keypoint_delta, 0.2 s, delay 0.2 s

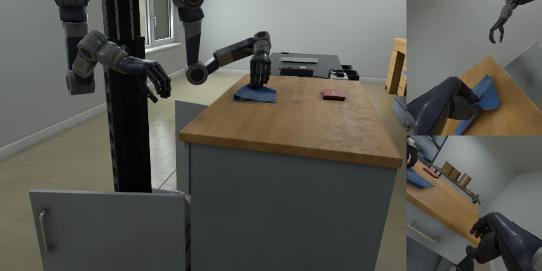R -122 235 963, 43 89 -14, 85 -45 -27, 26, tips 15 26 125, 21 68 126, 4 67 126, -12 68 121, -28 70 109. L 194 266 1279, -8 91 -42, 18 42 89, 0, tips 15 -36 126, 22 -52 126, 3 -50 127, -12 -47 122, -27 -48 109. Camera 1151, 0 35 94, 100 -1 0

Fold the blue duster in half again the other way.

R500500500503498499496502502t500500500i500501500l500499500 L498444471503508524501512523t501486496i499507498m501506497r500500500l500500500
